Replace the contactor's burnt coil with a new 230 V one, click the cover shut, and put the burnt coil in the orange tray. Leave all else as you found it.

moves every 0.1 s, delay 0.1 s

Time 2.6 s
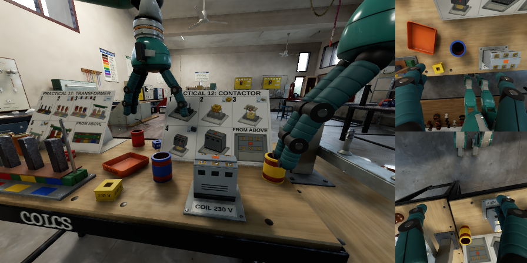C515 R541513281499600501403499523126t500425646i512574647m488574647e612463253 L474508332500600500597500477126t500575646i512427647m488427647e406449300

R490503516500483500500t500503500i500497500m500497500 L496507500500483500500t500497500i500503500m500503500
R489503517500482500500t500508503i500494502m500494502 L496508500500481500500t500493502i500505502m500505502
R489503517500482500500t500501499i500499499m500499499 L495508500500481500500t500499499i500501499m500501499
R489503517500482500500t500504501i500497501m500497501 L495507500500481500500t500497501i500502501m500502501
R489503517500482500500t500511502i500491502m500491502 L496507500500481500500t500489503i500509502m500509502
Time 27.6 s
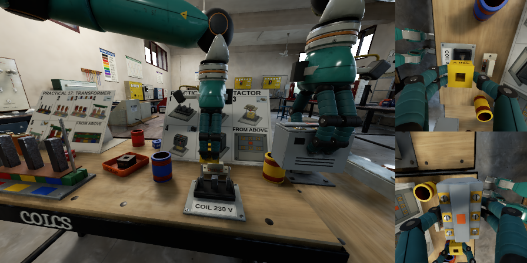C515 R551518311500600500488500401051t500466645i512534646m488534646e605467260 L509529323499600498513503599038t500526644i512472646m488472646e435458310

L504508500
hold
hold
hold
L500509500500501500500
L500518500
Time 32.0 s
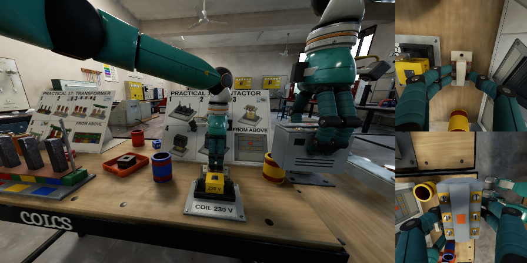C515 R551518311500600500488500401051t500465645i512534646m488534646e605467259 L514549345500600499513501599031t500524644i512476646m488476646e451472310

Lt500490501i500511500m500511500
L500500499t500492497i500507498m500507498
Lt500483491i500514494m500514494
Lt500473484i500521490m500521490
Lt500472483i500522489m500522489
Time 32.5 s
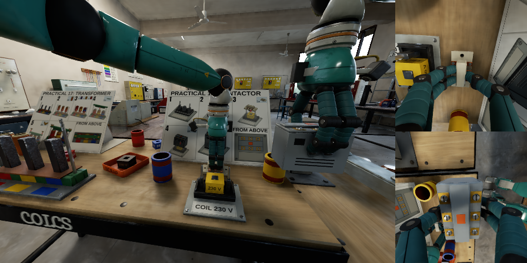C515 R551518311500600500488500401051t500465645i512534646m488534646e605467259 L514550345500600499513501599013t500515644i512485646m488485646e451473310

Lt500472484i500523489m500523489
Lt500473485
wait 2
L500489500
L500477500
L501465500
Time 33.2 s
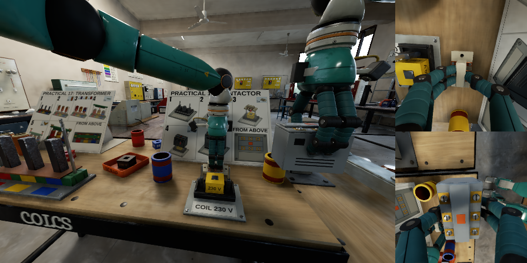C515 R551518311500600500488500401051t500465645i512534646m488534646e605467259 L514548345500600499513501599012t500514644i512485646m488485646e451472310

L500459499
L499457494
L498462486
L496475473
L494487462
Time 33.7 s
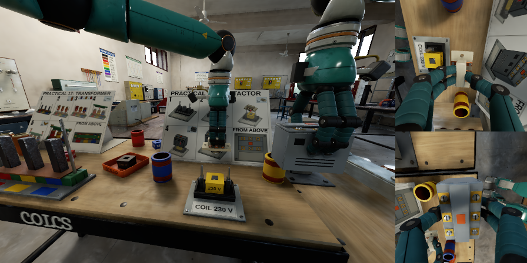C515 R551518311500600500488500401051t500465645i512534646m488534646e605467259 L514528342500600500513500599012t500514644i512485646m488485646e447461310

L494496459
L495500464
L497506476
L499510488
L499508496
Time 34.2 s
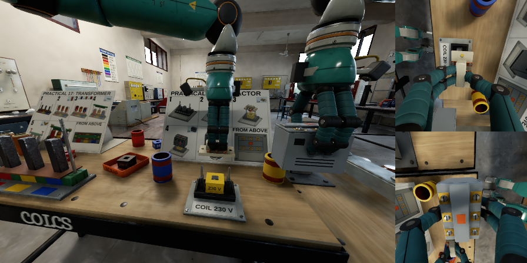C515 R551518311499600500488500401051t500465645i512534646m488534646e605467259 L512525324500600500513500599012t500514644i512485646m488485646e439457310

hold
hold
hold
L500505501497500501500
L500511502494501502500e508505501
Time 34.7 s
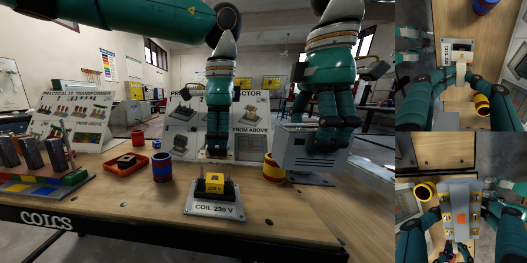C515 R551518311500600500488500401051t500465645i512534646m488534646e605467259 L511527323499600499513501599012t500514644i512485646m488485646e438458310

L500513502495501502500
L500511501498500501500
L500510500
L500511499
L500513500
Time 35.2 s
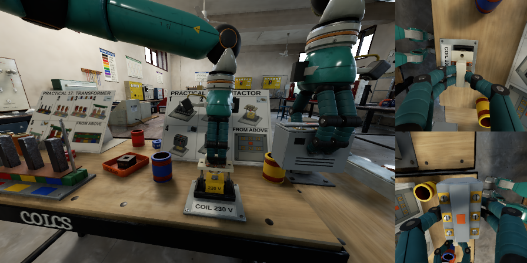C515 R551518311500600500488500401051t500465645i512534646m488534646e605467259 L511534323497600493513507599012t500514644i512485646m488485646e441461310

L500513500
L500508500
hold
hold
hold
Lt500486494i500513495m500513495
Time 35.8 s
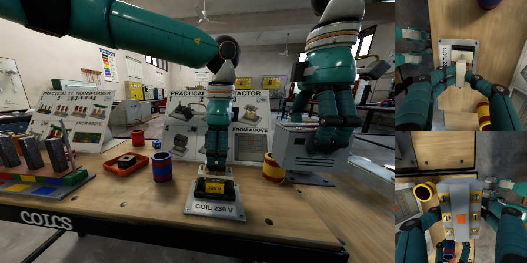C515 R551518311500600500488500401051t500465645i512534646m488534646e605467259 L511538323497600493513507599012t500514644i512485646m488485646e441463310

Lt500501500i500501500m500501500
Lt500501500i500499500m500499500
Lt500502500i500497500m500497500
Lt500503500i500496500m500496500
L500500500t500508500i500492500m500492500
Lt500513501i500489500m500489500
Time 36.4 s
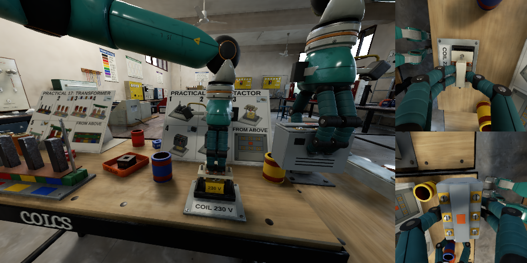C515 R551518311500600500488500401051t500465645i512534646m488534646e605467259 L511538323497600493513507599020t500518644i512481646m488481646e441463310

Lm500490500
Lt500507501i500494500
hold
Lt500502500
hold
Lt500501500
hold
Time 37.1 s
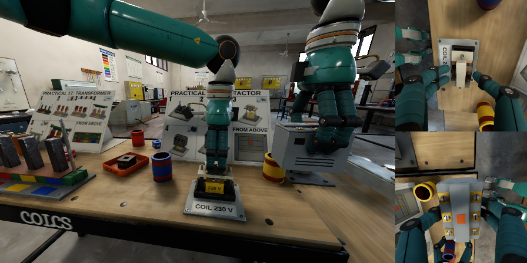C515 R551518311500600500488500401051t500465645i512534646m488534646e605467259 L511538323497600493513507599044t500531645i512471646m488470646e441463310

L500494500
L500483500
Rt500531491i500471490m500471491 L498473500
L496469500
R493500502 L486474501
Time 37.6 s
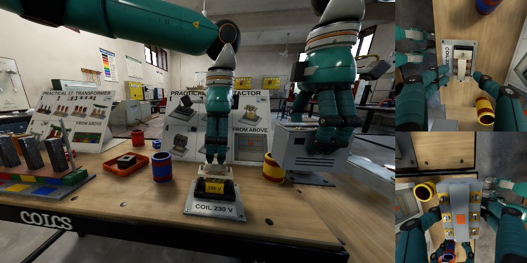C515 R551518311500600500488500401051t500465645i512533646m488533646e605467259 L511529323497600493513507599044t500531645i512471646m488470646e440460310

R481500506 L470485501
R467500511t500534490i500473492m500474492 L458494502
R455500515 L452497503
R449501516 L450498503
R448501516 L450498502
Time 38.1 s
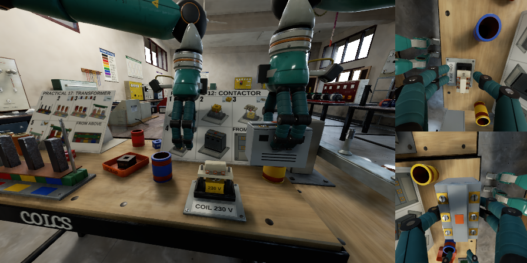C515 R535518316500600500488500401051t500464646i512533645m488533646e595468267 L491523324498600494513507599044t500531645i512471646m488470646e424455308

R450500516e453496519 L451498502
R452500515e454495515 L452498502
R462504512e463499511 L458498502
R478510507e478504506 L468499501
R491509503 L482499501
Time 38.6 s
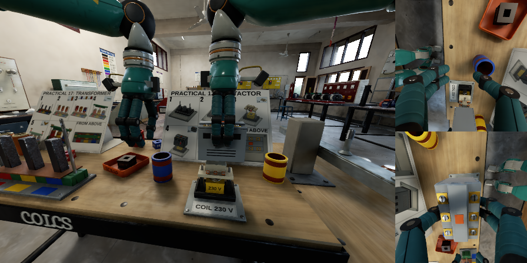C515 R511520323500600500488499401051t500464646i512533645m488533646e571467276 L467522325498600493513507599044t500531645i512471646m488470646e402453299

hold
L499501500
hold
hold
hold
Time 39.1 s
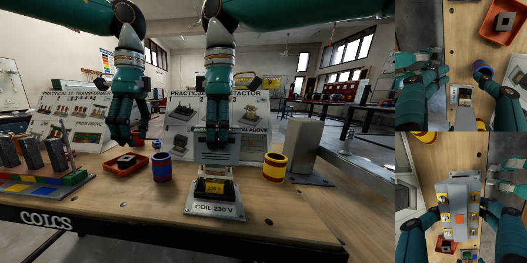C515 R510522323500600500488500401051t500464646i512533645m488533646e568468276 L463522325497600493513507599044t500531645i512471646m488470646e398453296

R500504500
R500509499501500501500
R500516499
R501520500
R500523501499500500500
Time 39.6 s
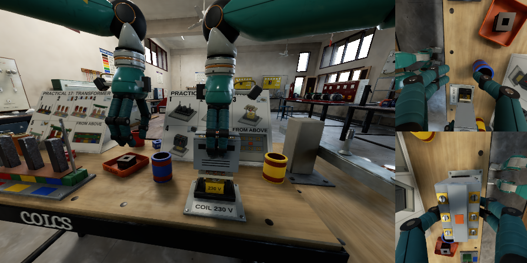C515 R510527323499600501488501401051t500464646i512533645m488533646e569471276 L463522325497600493513507599044t500531645i512471646m488470646e398453296

R500524501498500500500
R500522502497500500500
R500517503496500500500
R500512502497500501500
R500508501
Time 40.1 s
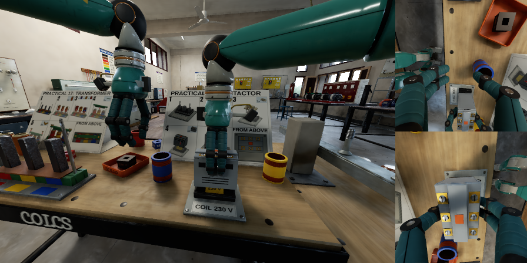C515 R510538324499600496488495401051t500464646i512533645m488533646e566477276 L463522325497600493513507599044t500531645i512471646m488470646e398453296

R500503499500500500500
R500501497
R500501497502500499500
R500502497504500499500
R500504497504500500500
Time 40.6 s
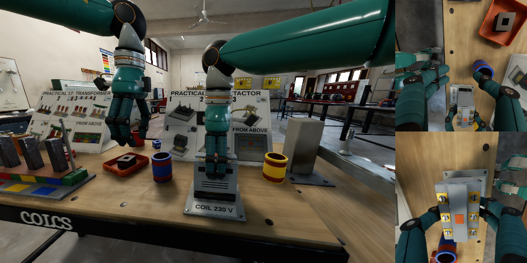C515 R510540323499600497488497401051t500464646i512533645m488532646e567479276 L463522325497600493513507599044t500531645i512471646m488470646e398453296

R500505498503500500500
R500505499
R500505500
L500500500
hold
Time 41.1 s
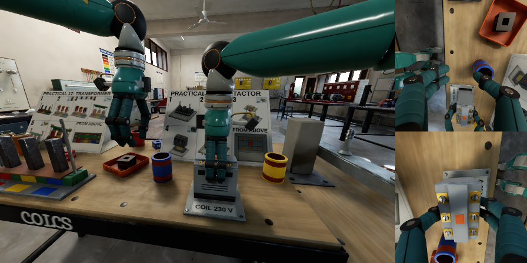C515 R509541323499600502488502401051t500464646i512533645m488533646e569480276 L463522325497600493513507599044t500531645i512471646m488470646e398453297

hold
R500501501
R500498501
R500498500
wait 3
R500499501t500526493i500480495m500480495
R500500501t500509499i500493499m500493499
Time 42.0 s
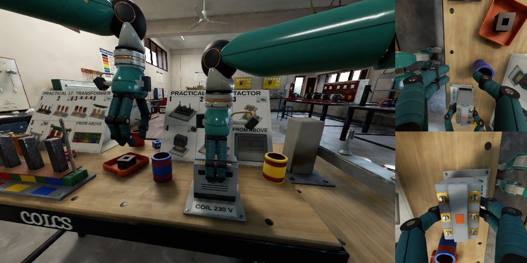C515 R509541323499600502488501401052t500464646i512533646m488533646e569479275 L463522325497600493513507599044t500531645i512471646m488470646e398453296

Rt500499500i500501500m500501500
R500500500t500498500i500502500m500502500
Rt500497500i500502500m500502500
R500498500t500496500i500503500m500503500
R500489500t500488500i500512500m500512500
R500477500t500482499i500519500m500520500e502484502
R500465500t500483499i500519500m500519500
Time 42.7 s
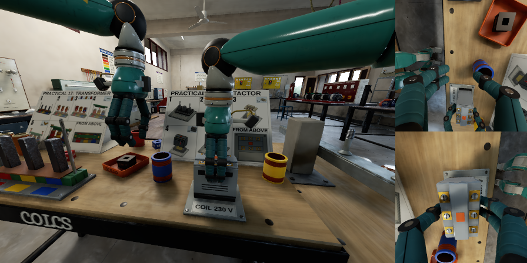C515 R510539323499600501488501401064t500458646i512539646m488539646e569478276 L463522325497600493513507599044t500531645i512471646m488470646e398453296

R501457499
R506457495i500506500
R513463489t500499500
R522472481
R528479476
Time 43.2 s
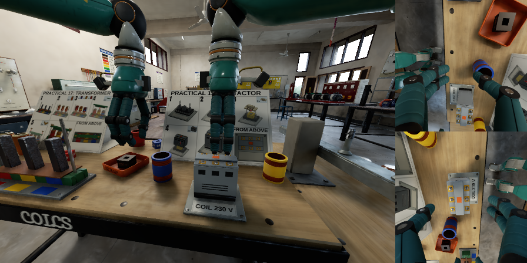C515 R512518321499600501488501401099t500441645i512558646m488558647e573467275 L463522325497600493513507599044t500531645i512471646m488470646e398453296

R525487478
R517491484
R509496492
hold
R500500500
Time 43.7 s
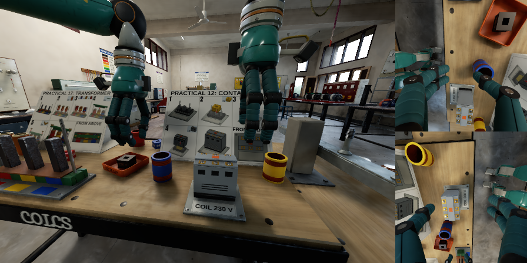C515 R523511312499600502488501401100t500441645i512558646m488558647e587464271 L463522325497600493513507599044t500531645i512471646m488470646e398453297

hold
hold
hold
hold
hold
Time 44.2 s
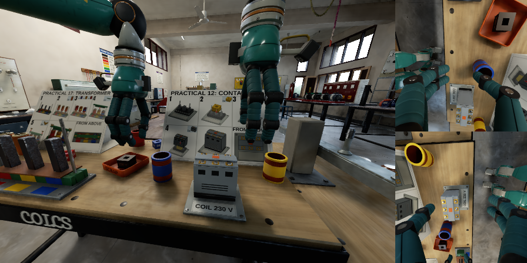C515 R523511311499600501488501401100t500441645i512558646m488558647e586464271 L463522325497600493513507599044t500531645i512471646m488470646e398453297

hold
hold
hold
hold
hold
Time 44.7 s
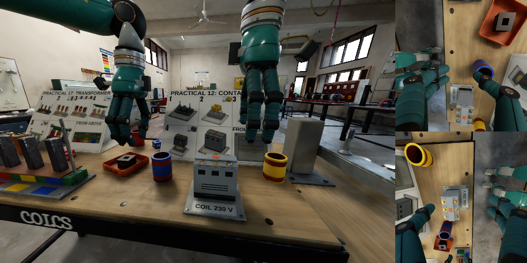C515 R523511311499600501488501401100t500441645i512558646m488558647e586464271 L463522325497600493513507599044t500531645i512471646m488470646e398453297

done
